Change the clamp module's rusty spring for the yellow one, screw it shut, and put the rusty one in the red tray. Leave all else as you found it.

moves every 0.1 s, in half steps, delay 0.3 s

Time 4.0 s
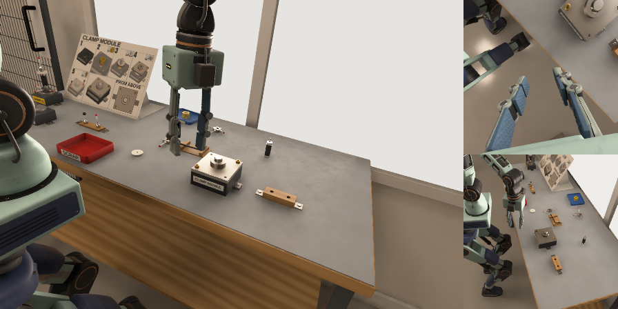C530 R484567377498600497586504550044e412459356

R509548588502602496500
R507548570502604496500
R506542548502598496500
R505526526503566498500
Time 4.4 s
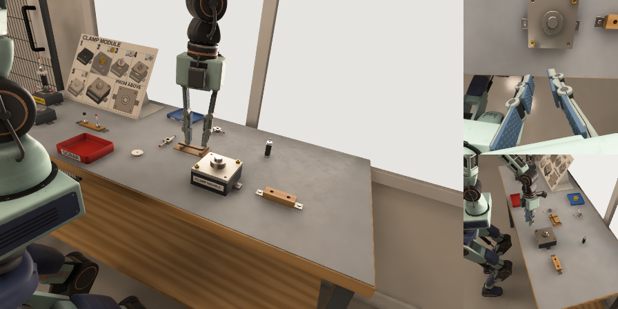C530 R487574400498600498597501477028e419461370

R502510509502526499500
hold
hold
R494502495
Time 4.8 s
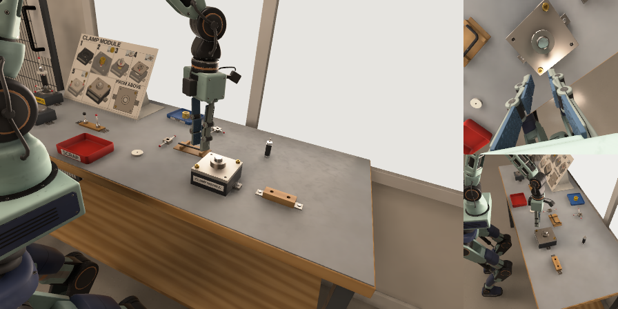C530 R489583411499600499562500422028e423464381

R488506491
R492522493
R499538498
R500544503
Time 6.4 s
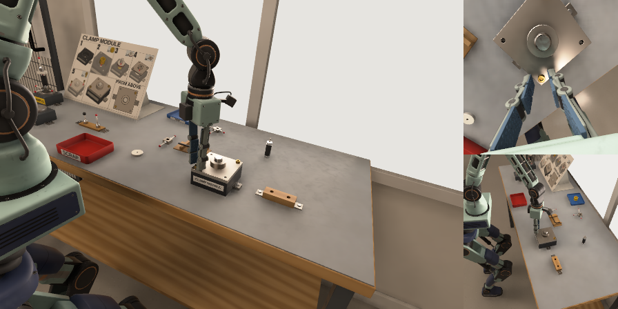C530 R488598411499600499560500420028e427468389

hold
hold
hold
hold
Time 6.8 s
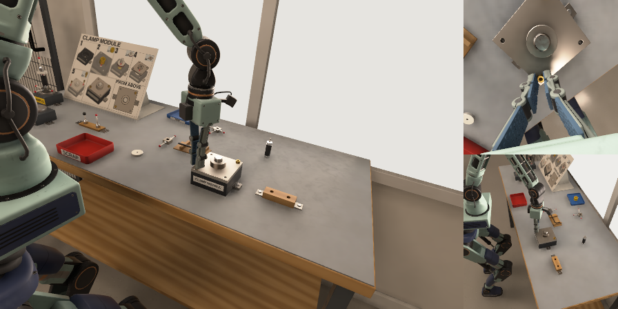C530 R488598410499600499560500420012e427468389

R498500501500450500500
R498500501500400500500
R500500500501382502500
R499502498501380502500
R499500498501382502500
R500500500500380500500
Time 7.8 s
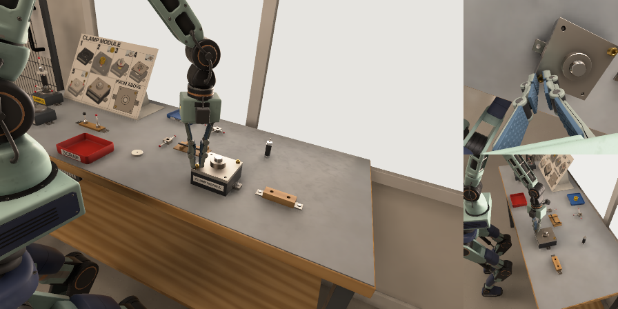C530 R486598410500600499594500534011e431467382

R503502500500380500500
R503502500500382500500
R503500500500382500500
R503500500500382500500
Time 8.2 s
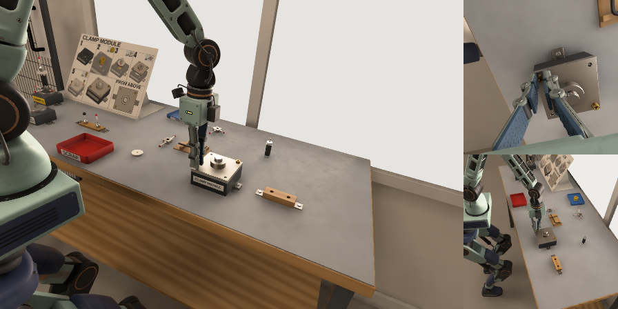C530 R486598409501600500532500595011e433466378

R503500500500384500500
R503502500500382500500
R503502500500382500500
R504502502500382500500
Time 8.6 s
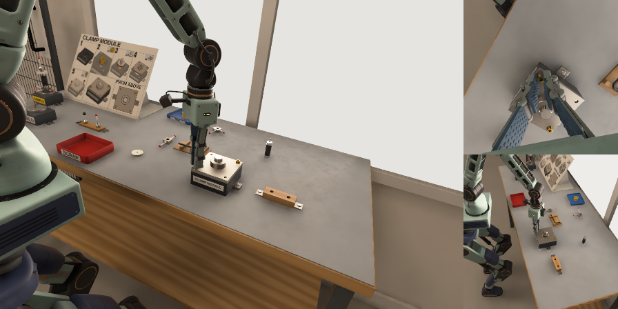C530 R487598408501600500446500584011e435466375

R501502502500382500500
R501502502500382500500e518502477
R501502502500382500500
R501502502500382500500
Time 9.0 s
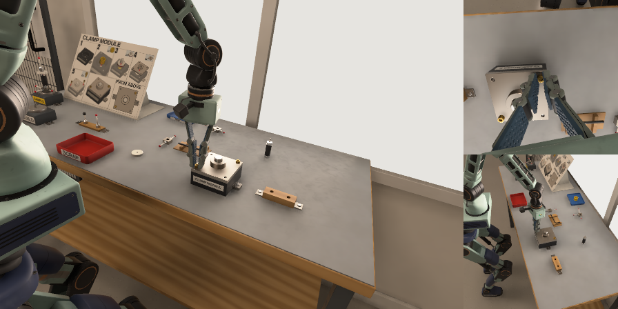C530 R488598408500600501401500510011e438466371

R501502502501380502500
R500502500501382502500
R500502500502392499500
R498502501502406499500
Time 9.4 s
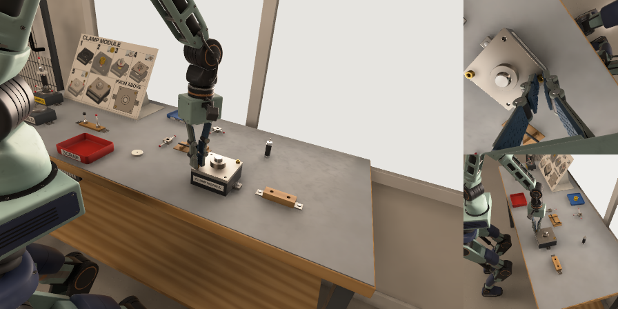C530 R489598409500600500430500429011e441467367

R498502501500442500500
hold
hold
hold
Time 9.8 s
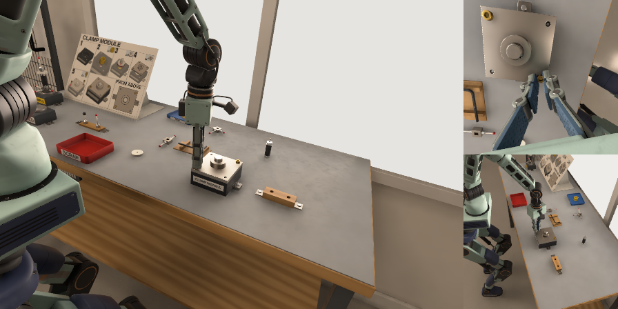C530 R489598410500600500504500400011e444468363

R500502500501458502500
R500502500500422500500
R500502500500442500500
hold
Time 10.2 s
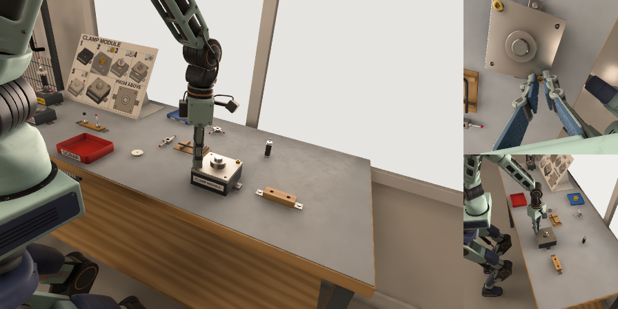C530 R488598410500600500513500401011e444468362

hold
hold
R500502500500500500514
R500502500500500500510
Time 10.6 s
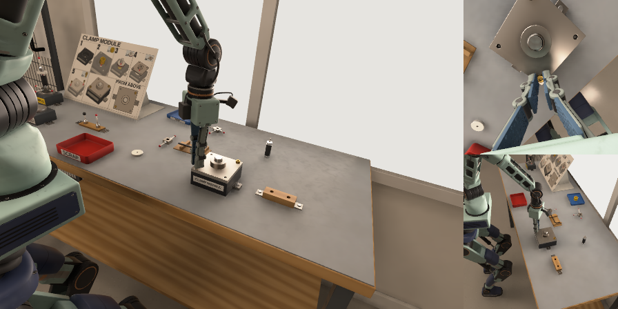C530 R488597410500600500549500413011e446468360

hold
hold
hold
hold
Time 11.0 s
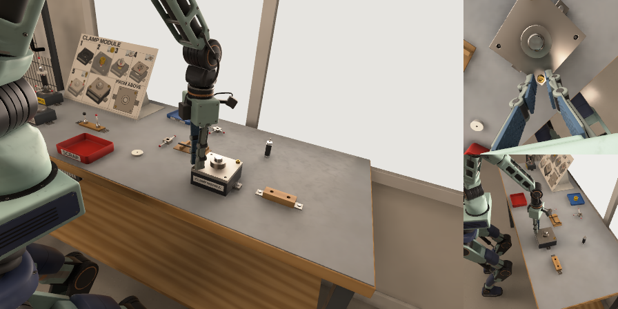C530 R488598410500600500549500413021e446468360

R502500499500550500500
R502500499500600500500
R498500501500618500500
R498500501500620500500
R500500500500618500500
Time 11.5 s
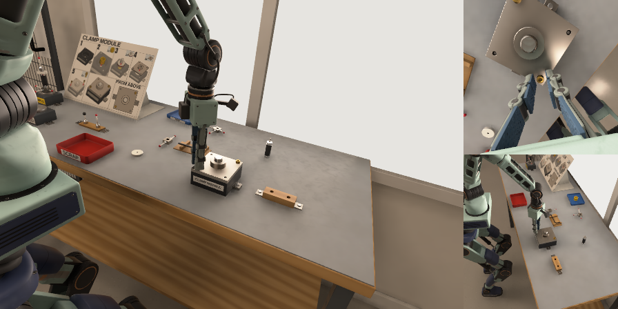C530 R489598410500600500514500401021e444468362

R500500497500618500500
R500500500500618500500
R498500501500620500500
R500500500500618500500
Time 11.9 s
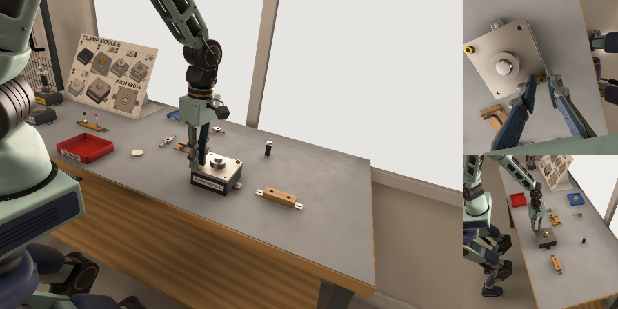C530 R489598409500600501431500427021e441467367

R500502500500618500500
R500502500500616500500
R500500500500618500500
R500498500500620500500
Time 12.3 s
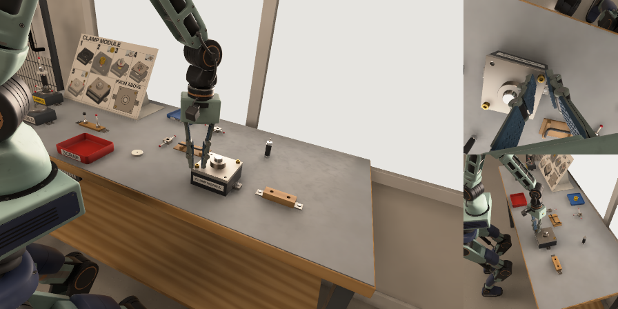C530 R488598408500600501400500498021e439466370

R500500500500620500500
R500500500500620500500
R498500501500618500500
R498500501500616500500
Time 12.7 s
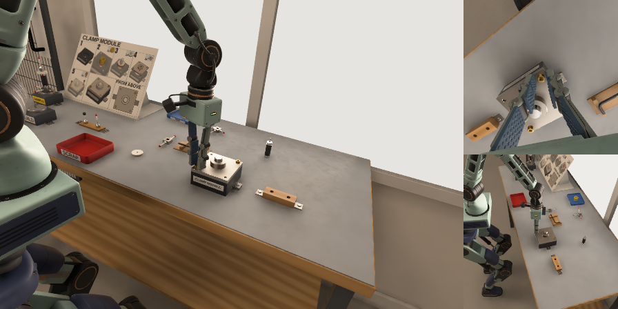C530 R487598408501600500436500577021e436466374

R500500500500618500500
R500502500500620500500
R501502502500620500500e494502512
R501500502500618500500
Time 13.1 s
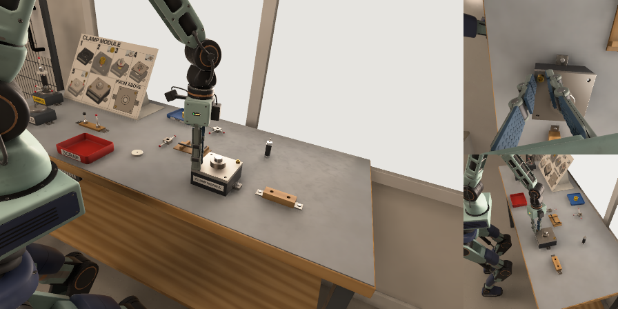C530 R486598409501600500531500595021e433466379

R500500500500614500500
R498500501500600500500
R500500500500578500479
R502500499500544500500
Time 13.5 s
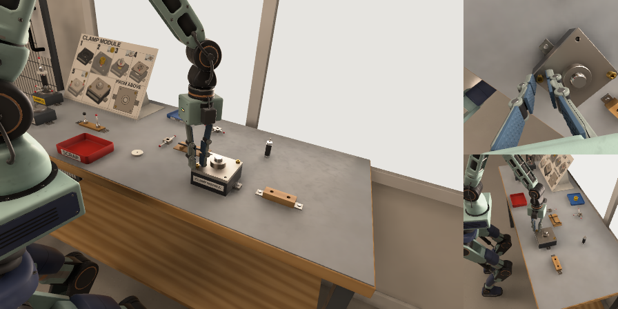C530 R486598410500600499590500544021e432467381

R502500499500516500500
hold
R501500502499490498500
R501500502499448498500
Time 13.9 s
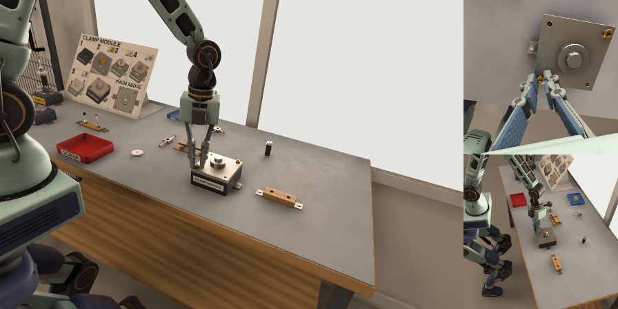C530 R487598410499600499600501498011e430467384

R501500502500404500500
R503500500503386500500
R503500500503380500500
R503500500500380500500
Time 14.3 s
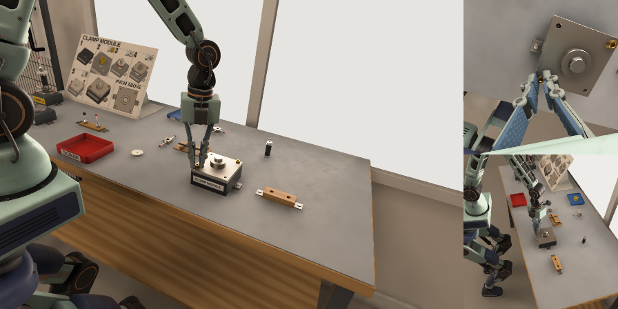C530 R486598410500600499597500524011e431467384

R503500500499378498500
R503500500500378500500
R503500500500380500500
R501500502502380499500
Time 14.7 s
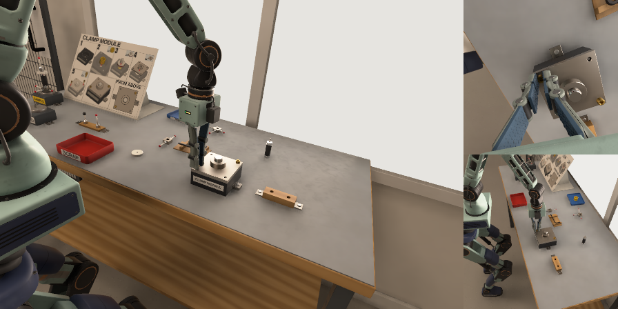C530 R486598409500600499543501590011e433466380

R501500502502382499500
R501500502500382500500
R501500502500380500500
R501500502500378500500
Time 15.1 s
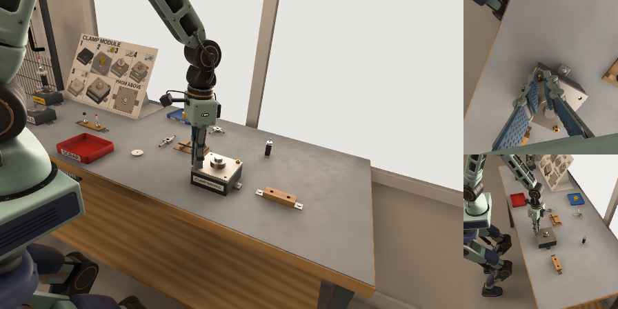C530 R487598408501600500455500589011e435466376

R501500502500380500500
R501500502500382500500
R501500502500378500500
R501500502501378502500
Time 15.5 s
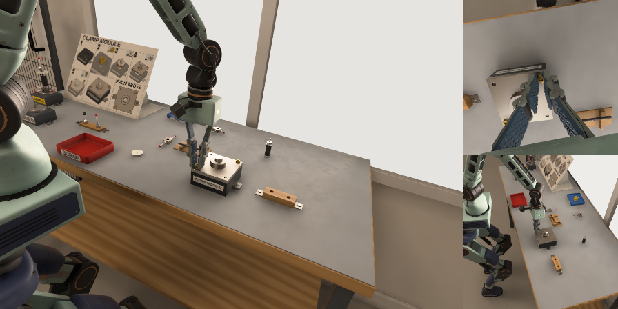C530 R488598408501600500402500521011e437466372

R501500502501380502500e520504473
R501500502500380500500
R501502502502384499500
R501502502502394499500
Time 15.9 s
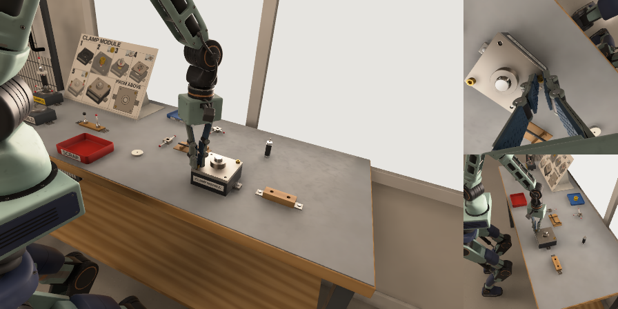C530 R489598409499600500423500436011e440467369

R501502502500408500515
R501502502500444500510
hold
hold
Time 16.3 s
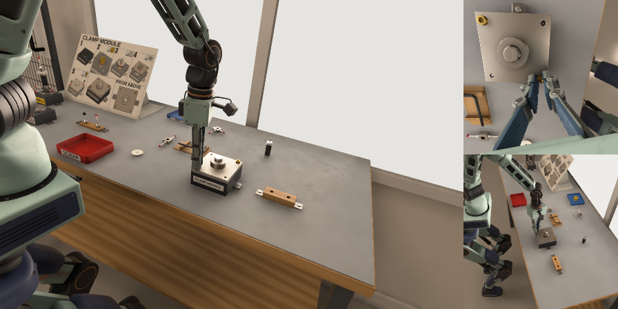C530 R489598410500600500496500400011e444468364

hold
hold
R499500498500550500500
R499500498500600500500
R500498500500616500500
